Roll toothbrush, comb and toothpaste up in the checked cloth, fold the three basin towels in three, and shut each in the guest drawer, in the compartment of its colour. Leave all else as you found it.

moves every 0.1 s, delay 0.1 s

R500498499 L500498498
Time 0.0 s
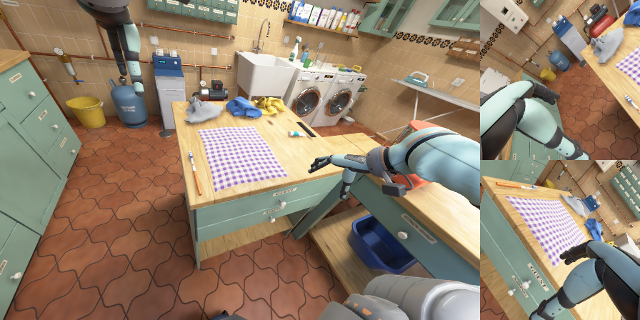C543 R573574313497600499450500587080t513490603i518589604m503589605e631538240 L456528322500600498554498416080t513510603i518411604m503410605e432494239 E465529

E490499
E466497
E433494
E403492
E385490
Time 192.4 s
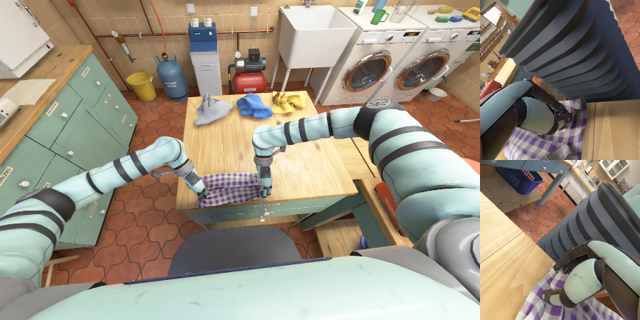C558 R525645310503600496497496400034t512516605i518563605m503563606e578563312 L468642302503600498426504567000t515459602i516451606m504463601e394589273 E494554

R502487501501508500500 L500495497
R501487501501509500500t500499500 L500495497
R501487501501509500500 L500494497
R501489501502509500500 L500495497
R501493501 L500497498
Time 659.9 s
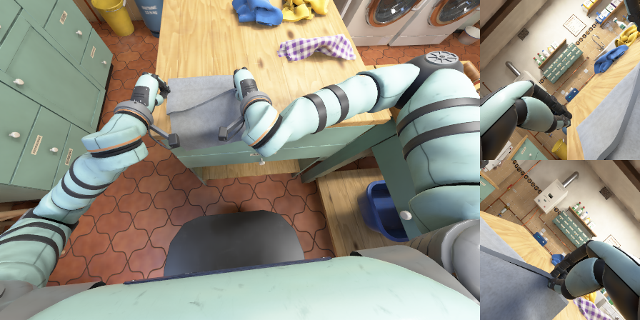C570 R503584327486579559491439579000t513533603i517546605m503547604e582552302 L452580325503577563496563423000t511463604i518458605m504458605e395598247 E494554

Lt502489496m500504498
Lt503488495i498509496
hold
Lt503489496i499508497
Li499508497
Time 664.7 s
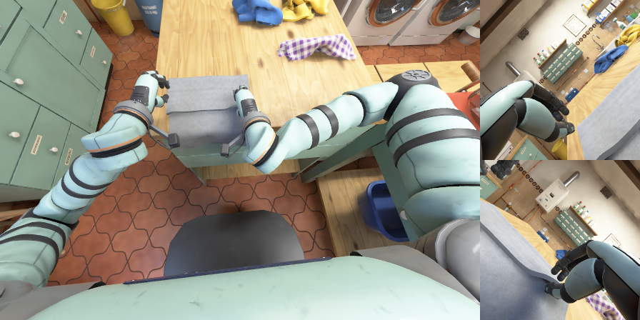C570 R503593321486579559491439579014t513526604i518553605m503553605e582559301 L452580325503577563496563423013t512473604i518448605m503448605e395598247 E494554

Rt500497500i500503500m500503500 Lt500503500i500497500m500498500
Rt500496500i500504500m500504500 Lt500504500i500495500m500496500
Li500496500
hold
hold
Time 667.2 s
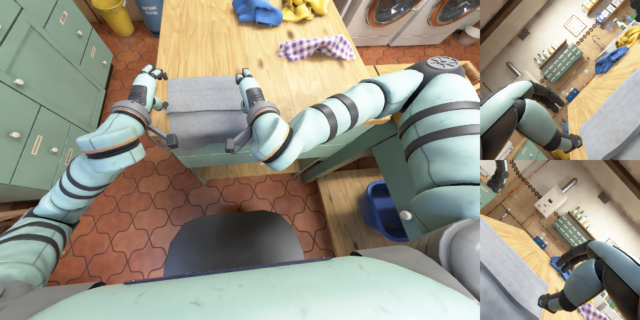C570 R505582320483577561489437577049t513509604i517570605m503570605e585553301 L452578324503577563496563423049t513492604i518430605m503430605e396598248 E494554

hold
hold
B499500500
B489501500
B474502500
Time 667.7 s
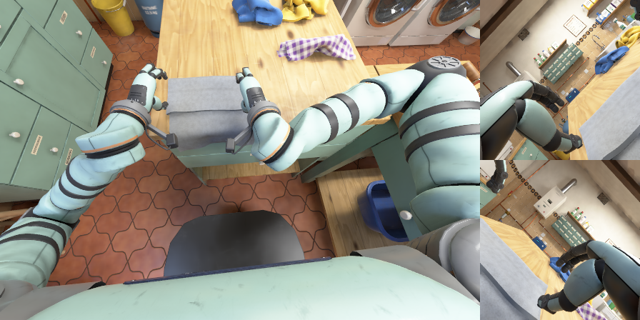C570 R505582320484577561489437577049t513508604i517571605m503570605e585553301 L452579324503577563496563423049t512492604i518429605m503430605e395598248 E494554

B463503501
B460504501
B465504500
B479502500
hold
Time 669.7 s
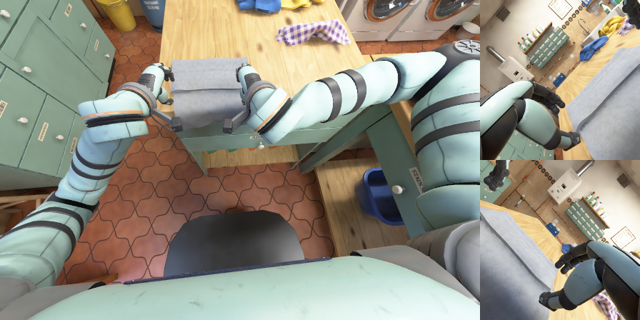C570 R506584326489589544488455589039t513513604i517565605m503565605e586547301 L455582328501590544497544410039t513486605i518434605m503434606e404599257 E494554

R498501513487502497500t500510500i500489500m500488500 L506504508486499501500t500489500i500512500m500513500
R499502513488502497500t500510500i500491500m500494500 L506504508487499500500t500496500i500504500m500501500e517495518
R499501507493500499500t500503500i500496500m500494500 L504502505493499500500t501494498i500504499m500503499
Rt500503500i500496500 L502499500498499500500t500500499i500502500m500503500
R500498498500500500500i500499500 Lt500497500i500504500m500506500
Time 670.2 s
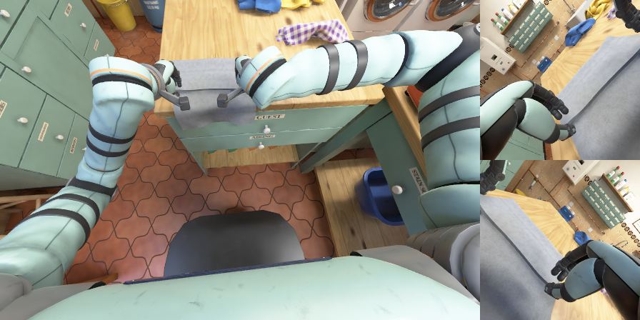C570 R505585331493596526489474596013t513526605i517551605m503552606e585541302 L458585332499597524499524403015t513474604i518447605m503445605e414598266 E494554

Rt500508498i500495499m500497499
Rt500501500i500499500m500499500
Rt500507498i500496499m500497499 Lt500499500i500502500e494496501
Rt500499500i500501500m501500500 Lt501492497i499506498m500503498e477482506
Rt500499501m500501500 Lt500499500i500501500m500500499e461465511
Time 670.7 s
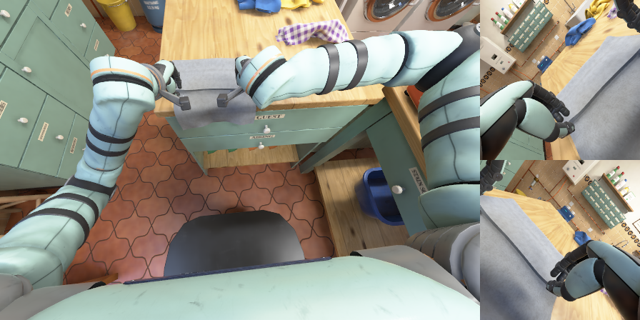C570 R505585331493596526489474596004t513531604i517548605m503548605e585541302 L458585332499597525499525403009t513472604i518451605m503451605e414597266 E494554

Ri500502501 L500498499i500499500m500499500e458454513
R500498499 Le462448512
Le468446510
Le475446509
Le482446508
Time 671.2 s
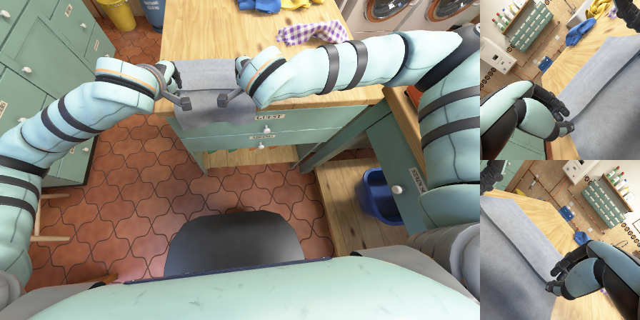C570 R505585332493596526489474596008t513529605i517550605m503550605e585541302 L458585332499597525500525403008t513471604i518451605m503450605e394573273 E494554

Le487447507
Le493449506
L499498499e497458504
Le499477502
hold
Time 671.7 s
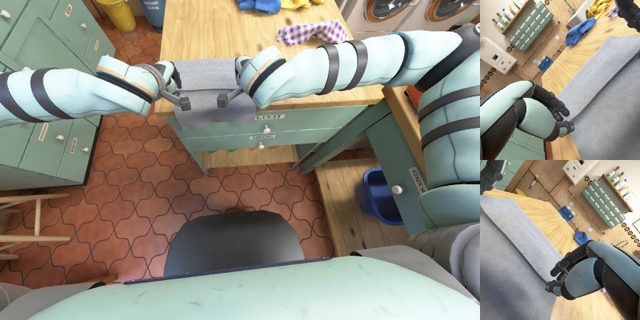C570 R505585332493596526489474596008t513529605i517550605m503550605e585541302 L457585332499597525500525403008t513471604i518451605m503450605e388545277 E494554

hold
hold
R501500499t500502500i500499500m500499500 L501500499i500499500
R501512501497500499500t500504499i500498499 L502511501497500500500t500498500i500501500m500501500
R501523503495500499500t500508497i500495498m500498499 L503522502495500500500t500492498i500504499m500502499
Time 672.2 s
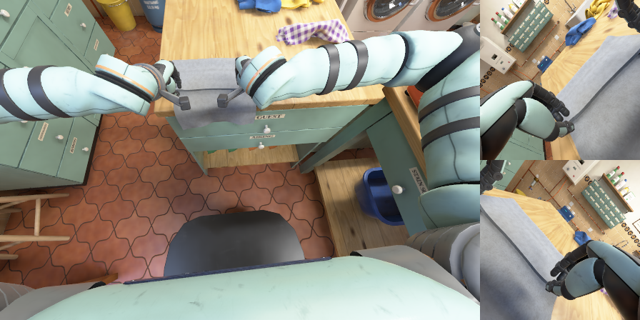C570 R505586332493597525489474596007t513530605i517549605m503549605e585541302 L458586332499597524500524403008t513471604i518450605m503450605e388544277 E494554

R501520503t500501500i500499500m500498500 L502519502496500500500t500499500i500499500m500501500
R501511501499500500500m500499500 L500510501t500493498i500504499m500503499
R500507499 L500506499t500502501i500500501m500501501
R500505499 L500504500t500497499i500502499m500501499
R500503503 L499502504t501491497i499506498m500503499
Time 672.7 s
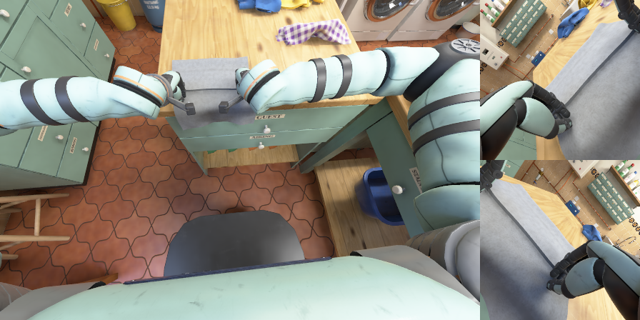C570 R505595333494598521489479597003t513532605i517548605m503548605e584547302 L458594333499598519500519402001t513466604i518453605m503453605e390548278 E494554

R499501508t500499500 L499500509t500502501i500499500m501500500
R498500511 L499499511t500505502m500499501
R498500512 L499498511t500506502
R498500511t500499500e496499501 L499499510i500499501
R499500510e497498501 L498500509t500502500
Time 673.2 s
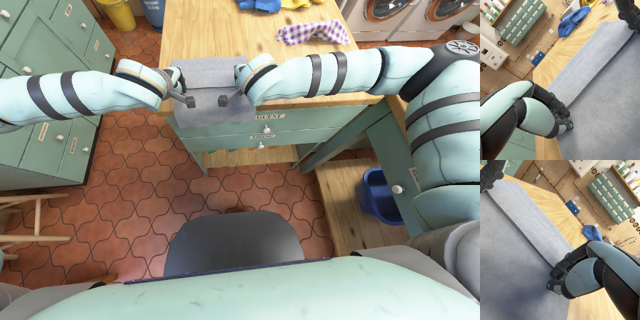C570 R504595338494598521489479597003t513532604i517548605m503548605e584548303 L457594338499598519499519402003t513469605i518453605m503453605e390549279 E494554

R500500510t500499500 L498500509
R501500511 L498500510
R501500511 L498500511t499501500
R500499510 L499500510
R500499506 L500500506
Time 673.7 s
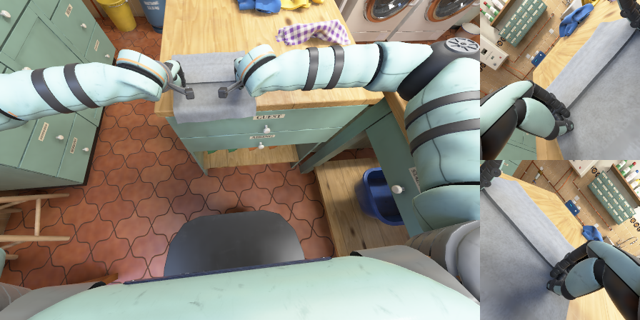C570 R504595344494598521489479597004t513531604i517548605m503548605e583547303 L456595344499598519500519402005t513470604i517452605m503452605e391549280 E494554

Rt500499501
Lt500500501
hold
hold
Lt500499500
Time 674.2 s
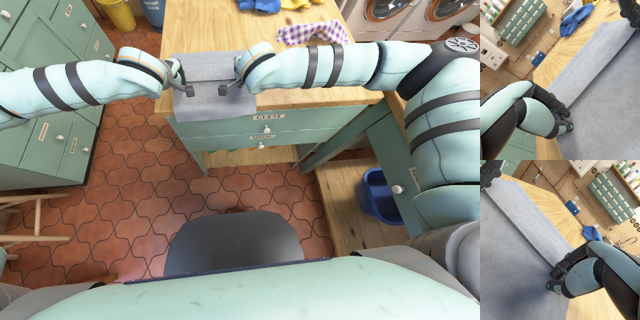C570 R504595345494598521489479597004t513531605i517548605m503548605e582547303 L456594345499598519499519402004t512470605i517452605m503452605e392549280 E494554

hold
hold
R500500501 L500500501t501500500
R500500502 L499500504
R500500503 L499500506
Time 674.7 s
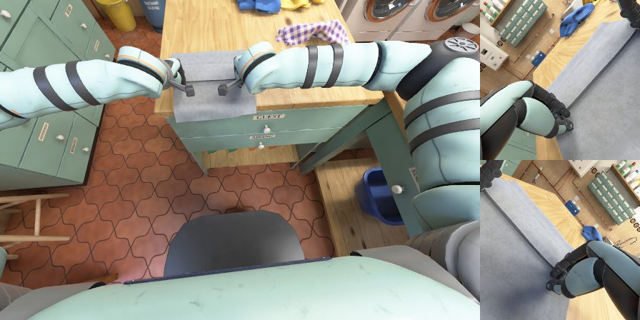C570 R504595345494598521489479597004t513531605i517548605m503548605e582547303 L456594346499598519499519402004t512469605i517452605m503452605e392549280 E494554

R500501504 L500500506
R500501504t500499500 L500500506
R500500503 L500500505
R500500503 L500500503t500500499
hold
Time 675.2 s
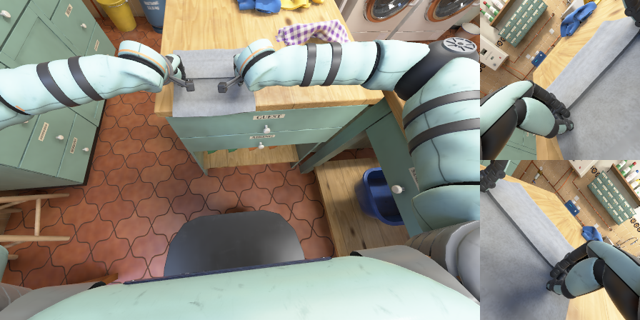C570 R504595347494598521489479597004t513531605i517548605m503548605e582547303 L456594349499598519499519402004t513469605i517452605m503452605e393550281 E494554

R500500500t500499500 L500500500
hold
Rt500498499 Lt500501500
R500497499t500498500 L500497498e500496501
R500493498i500501500m500501500 L501492497t499502501i500499500m500499500
R501489497t500498500 L501489497
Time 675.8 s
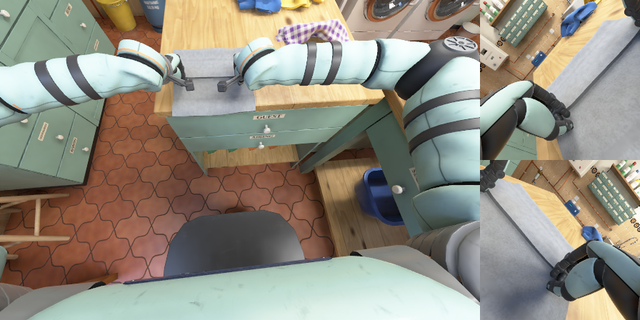C570 R504595347494598521489479597005t513530604i517548605m503548605e582547303 L456594349499598519499519402004t513469604i517452605m503452605e393548281 E494554

R502487496t500499500i500502500m500502500 L501488497m500499500
R503487492503499501500t500498500i500503500m500503500 L501489492504501500500t500503500i500497500m500497500
R504488486509498502500t500499500i500502500m500502500 L501490486509503500500t501500500i500499500m500499500
R504490483512497503500t500495500i500505500m500505500 L501491482512504499500t500505500i500494500m500494500
R503490483512497503500t500498500i500502500m500502500 L501490481513504499500t500502500i500497500m500498500
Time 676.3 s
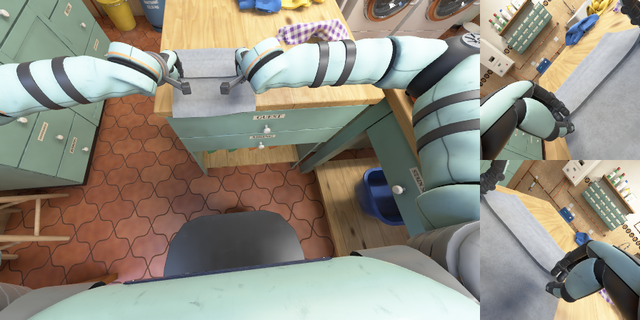C570 R505589343491595529487470594010t512528604i517551605m503551605e585545302 L456588345500596528497528404009t513472605i518450605m503450605e391547279 E494554

R503490484512497503500t500494500i500506500m500506500e509503496 L502490482513504500500t500505500i500495500m500495500
R503491484512497503500t500498500i500503500m500503500 L501491484513504499500t500503500
R504491484513497503500t500494500i500506500m500506500 L501491484513504499500t500505500i500495500m500495500
R504492485513497503500t500497500i500503500m500503500 L502491482512504499500
R504494484512496503500t500494500i500505500m500505500 L502494481513504499500t500504500i500496500m500496500e493508489
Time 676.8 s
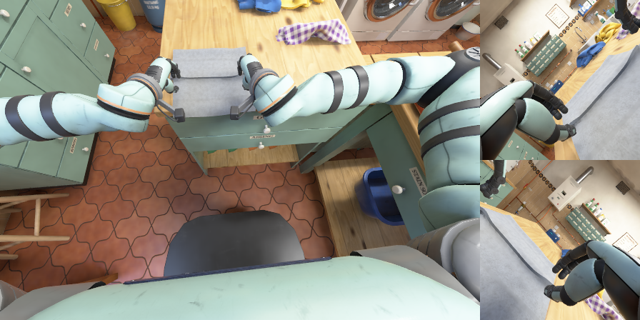C570 R507584335484585551484447583022t512522604i517557605m503557605e591548299 L457583336505586551490551415021t512477605i518444605m503444605e384551272 E494554

R505498482512496504500t501497500i500503500 L501498481513504498500t500504500i500496500m500496500
R505500482512496504500t501494500i500505500m500505500 L501500481512504498500t500505500i500496500m500496500
R504500482512496504500t500497500i500503500e508512493 L502501481513504498500i500496500m500495500
R504500482512496505500t500494500i500505500m500505500e507511493 L503501480513505498500t500504500i500496500
R505500482512496505500t500497500i500503500e507512493 L502500480513505497500t500504500i500496500m500495500
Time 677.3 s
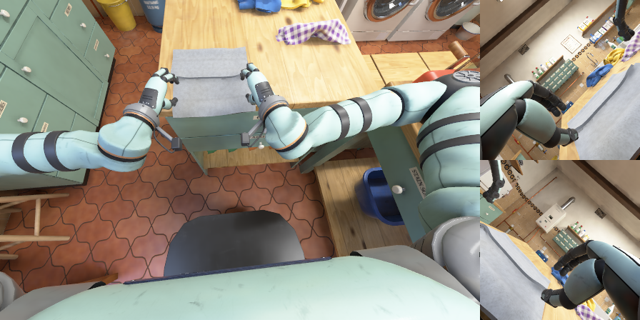C570 R509584327474569567483428567034t513516604i518563605m503563605e596555295 L458582327513571570487571431032t512483605i518438605m503438605e379557264 E494554

R506501481513497504500t500494500i500505500m500505500e507513492 L502500481513504497500t500504500i500496500
R506501481513497504500t500493500i500507500m500506500e507513492 L501502481513504498500t501509500i500492500m500492500
R504500486509497503500 L501501486510503499500
R502500493 L501501494
Lt500502500
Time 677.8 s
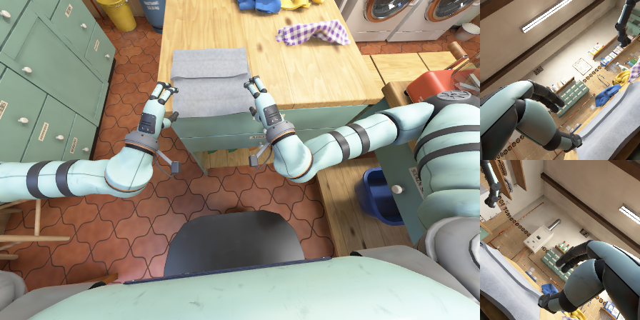C570 R511584319465552578484415550050t512508604i518571605m503570605e600561292 L458582319521554581486584448050t513492605i518429606m503429605e376563257 E494554

hold
R500499499500500501500
R500507496 L500506496
R499520491500500500500 L500519492
R498527489e494519497 L500528490e503515495
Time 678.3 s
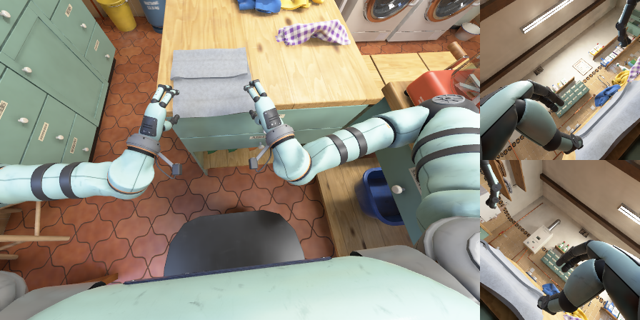C570 R511588318465552578485415550051t513507604i518572605m503571605e600563291 L458585318521554581486584448052t513493605i518428605m503428605e377564256 E494554

R498528488e493519497 L500530489
R499523495e495514497 L500524495
R499515505e497504500 L500515505
R499510511 L500510511
R499509512 L501509513
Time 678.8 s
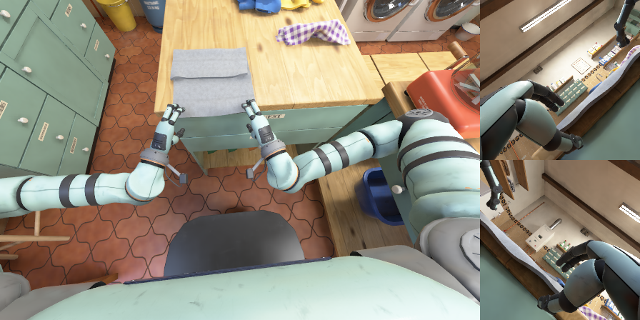C570 R510600317465552578485415550051t513507604i518572605m503571605e597572289 L458598317521554582486584448052t513493605i518428605m503428605e378572254 E494554

R499506511 L501505512
R499502510 L500500509
R500499509 L499498508
R500499508 L499498509
R499499509 L499498509
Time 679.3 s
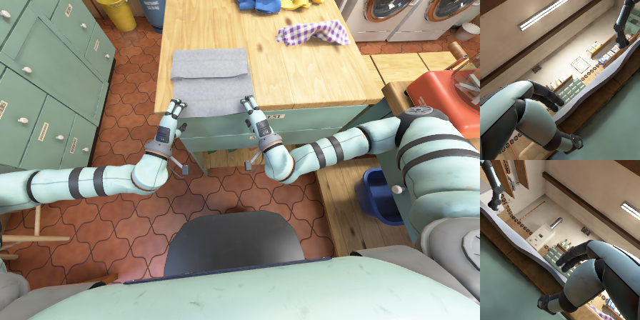C570 R509603323465552578485415550051t513507604i518572605m503571605e596571290 L458601323521554581486584448052t513493605i518428605m503428605e380573257 E494554

R499499509e496494505 L499498509
R500499506 L499498507
R500499502
hold
hold
hold
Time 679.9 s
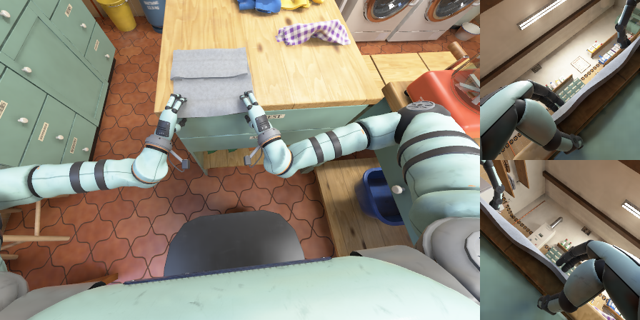C570 R509603327465552578485415550051t513507604i518572605m503571605e595569292 L458600327521554581486584448052t513493605i518428605m503428605e381572258 E494554

hold
R500498499t500503500i500497500m500498500 L501498496t500497500i500503500m500503500
R500497498t500506500m500499500 L501497494i500502500m500501500
R500497497t500504500i500498500m500498500 L501496495t500491500i500506500m500503500
R500497497t500505500i500495500m500495500 L500496496t500497500i500503500m500504500
R501497497t500505500i500495500 L500496497t500496500i500505500m500505500
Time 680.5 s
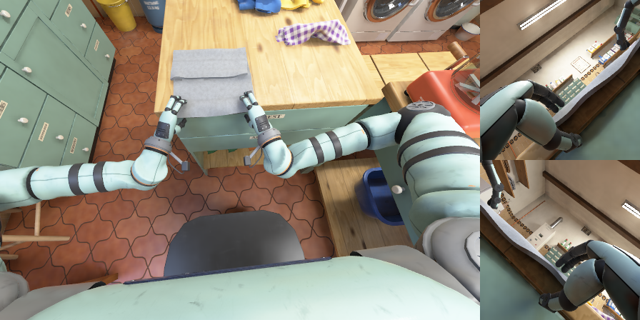C570 R509603326465552578485415550046t513511604i518569605m503570605e595569292 L458600325521554581486584448047t513490605i518431606m503430605e380572257 E494554

R501497498i500493500m500493500 L500496497t500496500i500505500m500507500
R501497498t500504500i500495500 L500495498i500505500
R501496498t500506500i500495500m500495500 L500496498t500494500i500506500m500507500
R500496498t500503500i500495500m500495500 L500496498i500506500e500496503
R500496498t500505500i500495500m500495500 L500497498t500493500i500506500m500505500
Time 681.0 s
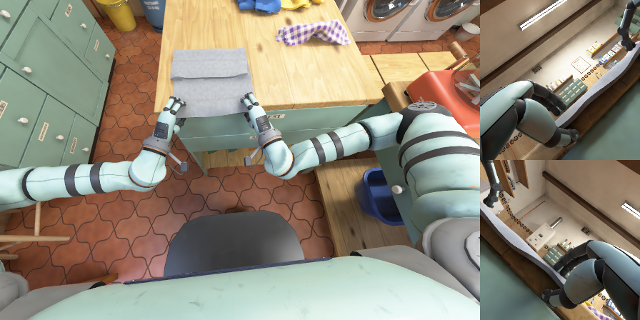C570 R509602325465552578485415550032t513517604i518562605m503562605e596569291 L458599324521554581486584448032t513483605i518438606m503438605e380571257 E494554

R500497498i500495500m500495500 L501497497i500506500m500505500
R501497497t500506500i500495500m500493500 L502497497t500495500i500506500m500505500
R500496497t500509500i500495500m500495500 L501497497t500495500i500506500m500505500
R500496498t500503500i500495500m500495500 L500496497t500495500i500506500m500505500
R500496498t500503500i500494500m500495500 L500496497t499494500i500506500m500505500
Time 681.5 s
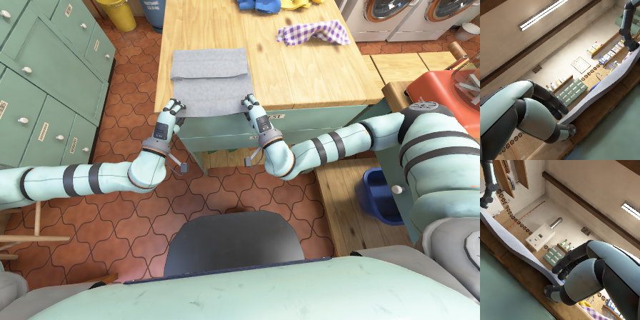C570 R509601324465552578485415550017t513524604i517554605m503554605e596568291 L458598323521554581486584448017t513476605i518447606m503446605e380570257 E494554

R501496497t500503500i500494500m500495500 L501497498t499494500i500506500m500505500
Ri500494500m500495500 Lt500494500i500507500m500505500
Rt500504500i500494500m500495500 Lt500494499i500507499m500505500
Rt500504500i500494500m500495500 Lt500494499i500508498m500505500
Rt500504500i500493499m500495500 Lt500493500i500507498m500506500
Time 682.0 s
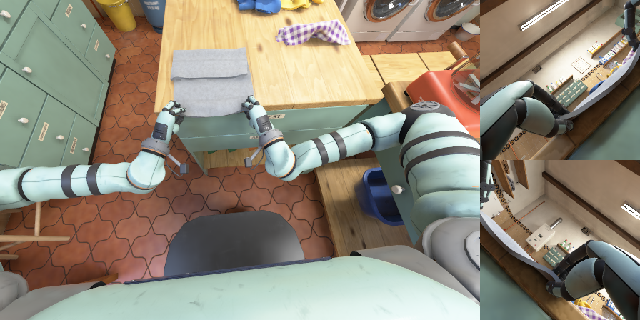C570 R509600324465552578485415550005t513529604i518546606m503547605e596568291 L458597323521554581486584448003t513469605i518455606m503453606e379570257 E494554

Rt500505500i500493498m500494500 Lt500497499i500504498m500507499
Rt500506500m500493499 Li499502500m501508499
Rt500505499i500496499m501495499 Lt500489497i499505498m501505497
Rt501512497i499491497m501494497 L500499499t501481494i499509496m501507496
Rt502520493i498486494m502491495 Lt502474491i498514494m501508495
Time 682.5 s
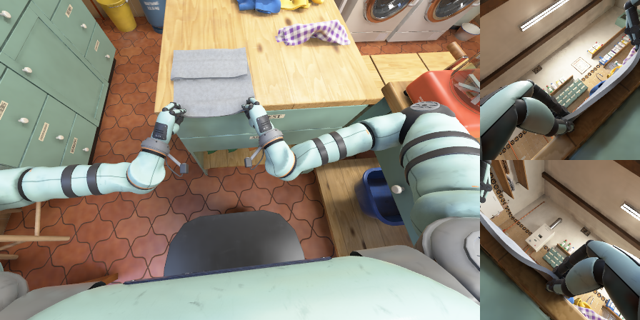C570 R509600324465552578485415550001t513529606i518543606m502544607e596568291 L458597323521554582486584448001t512470606i518457606m503456607e379570257 E494554

Rt502524490i497483492m501489494 Lt502474490i498516493m501510495
Lt502474490i497515493
Lm500511494
hold
hold
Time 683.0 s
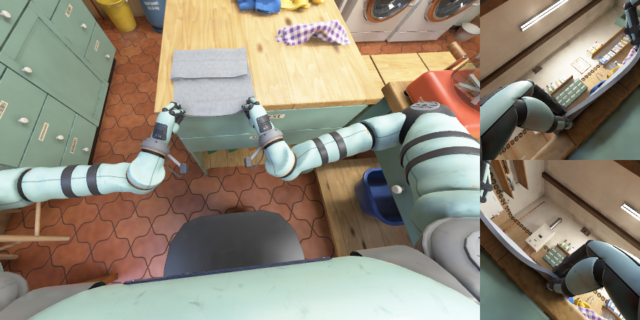C570 R509600324465552578485415550000t513531605i519542605m502544607e596568291 L458597322521554581486584448000t513467606i518457606m504454607e379570257 E494554

R500496500 L501495500i499516493
R500491500499500499500 L501489501499500500500
R500487500499500499500 L501485501498500500500
R500485499499500500500e500489504 L501484501
R500483501497501499500 L500483502497500501500
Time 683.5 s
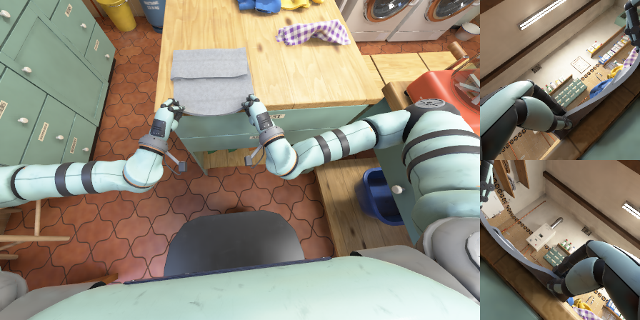C570 R509597324465553577484416551000t513531605i519542605m502544607e597566291 L458593323521556580486583446000t512467606i517457606m502455607e379568257 E494554

R500482505494501498500 L500482505494499501500
R500482508493501497500 L500481507493499501500e500482510
R500481509493501497500 L500481508493499502500e500479511
R500481511491502496500 L499481511491498503500
R499480514489502495500 L498480515488497503500
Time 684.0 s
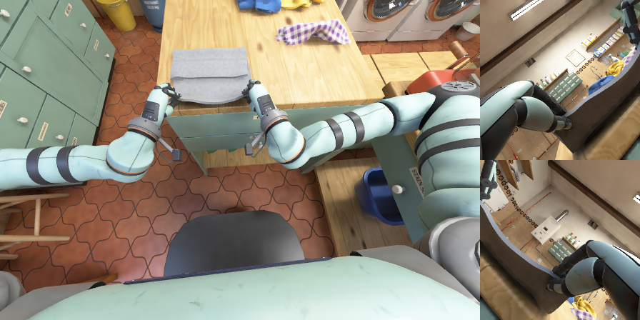C570 R509587327469563571482422560000t513531605i519541605m502544607e598557294 L458584326518564575484577438000t512467606i517457606m502455607e378559261 E494554

R498480516488502495500e497467506 L499480517486498503500m502510495
R498480517487502495500e495465506 L499481517486498503500
R498482517488502495500 L498484517487497503500
R498488517489502496500 L498489517488498502500
R499491518490502497500 L498490517490498502500
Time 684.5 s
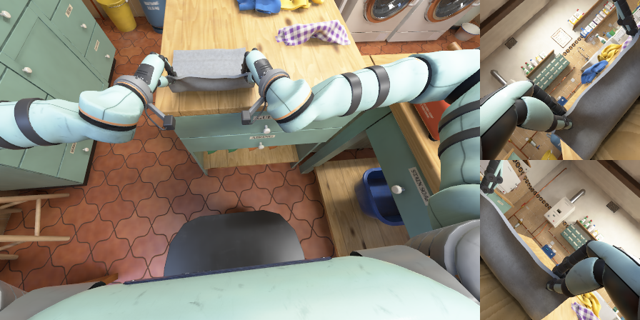C570 R508578336478580556478440577000t513531605i519541605m502544607e596541297 L457576336511581557484558420000t513467606i517457606m504455607e380545268 E494554

R499491517490501497500 L499490517490498502500
R499491516490501496500 L499490518490498502500
R498491516490502496500 L499490518490498502500
R498492512493501497500 L499492513492499501500
R500495504497500499500
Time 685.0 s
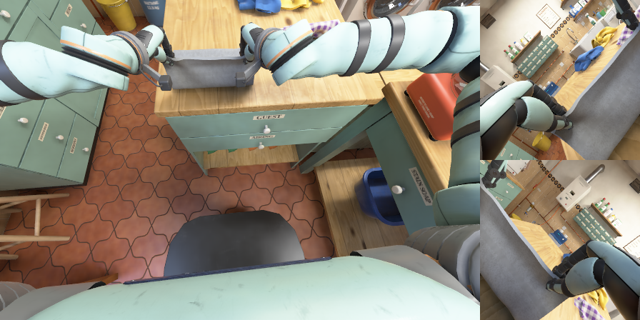C570 R507574345485591539478458588000t513531605i519541605m502543607e592532299 L456572346506591540485541410000t513467606i517457606m504455607e385537273 E494554

hold
hold
hold
hold
R499499507498501499500e494496502 L499499506497499501500e505496505
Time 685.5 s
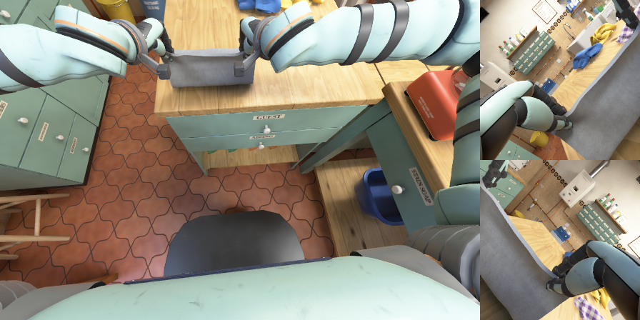C570 R507573346485592537477461589000t513531605i519541605m502543607e591531299 L456571347505593537485538409000t513467606i517457606m504455607e386536274 E494554

R498499515495501498500 L499500513495498501500e509494509
R497499517494501498500 L499499515494498501500
R497499516494502499500 L498498515494498501500
R497499516494502498500 L498498515494499501500
R497499515494501498500 L498498516494499501500
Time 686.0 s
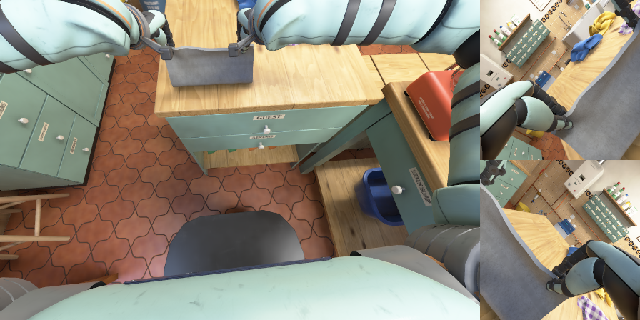C570 R506573354489595528479471593000t513531605i519541605m502543607e587529300 L455572354503596528487528405000t512467606i517457606m504455607e390533278 E494554

R498501514494501498500 L499501515493498500500
R499504514494501498500 L500504515493498500500
R499506514493501498500 L499506514493499501500
R499506514493501498500 L498506514493499501500
R499506514493501498500 L498506514493498501500
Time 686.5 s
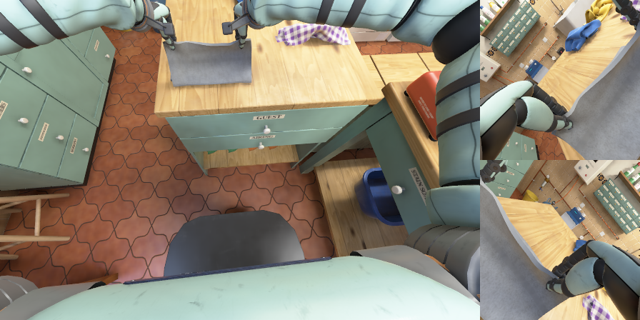C570 R505576362493599514480484597000t513531605i519541605m502543607e580529303 L455575363501599514489514402000t512467606i517457606m504455607e396533283 E494554

R499506514494501498500 L498506513493498501500
R499507512495501498500 L499508512494499501500
R499509511495501499500 L500510511495499501500
R499509510495501499500 L500510510495499501500
R499509510495501499500 L499510510495499500500
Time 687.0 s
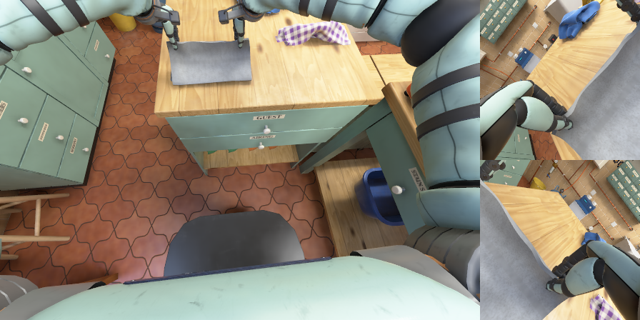C570 R504581370496600502481497598000t513531605i519541605m502543607e572532305 L454581370499600501491501400000t512467606i517457606m504455607e404534288 E494554

R499510511496501499500 L499509511496499500500
R499511510496501499500 L500509510496499501500
R499510509496501499500 L500510508496499501500
R499510508497501499500 L499510507497499500500
R500511507497501499500 L499510507497499500500
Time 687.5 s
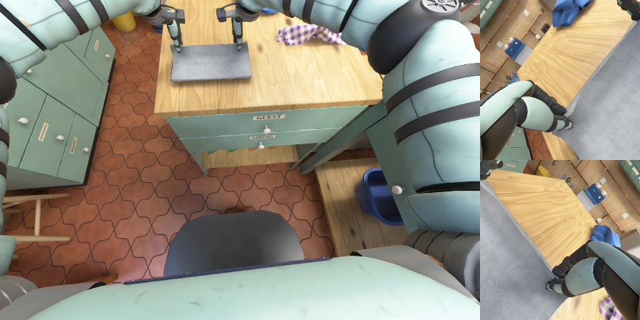C570 R504587376498600493483507598000t513531605i519541605m502543607e563536307 L454587376498600492493492401000t512467606i517457606m504455607e412538292 E494554

R501510507498501499500 L499510506497499500500
R501506504499500499500 L500506503
hold
hold
hold
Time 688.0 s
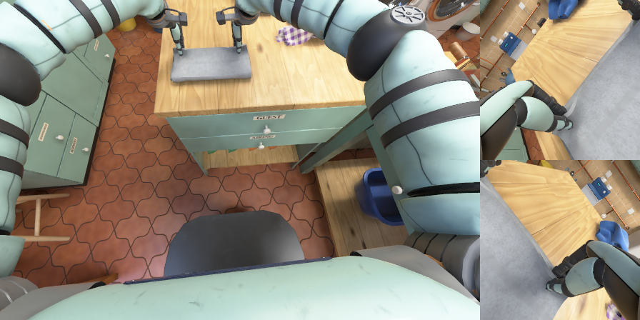C570 R504591379499599490483510598000t513531605i519541605m502543607e556540307 L453591378499599488494488401000t512467606i517457606m504455607e417541294 E494554

hold
hold
L499498498
R501498497
hold
R501498498
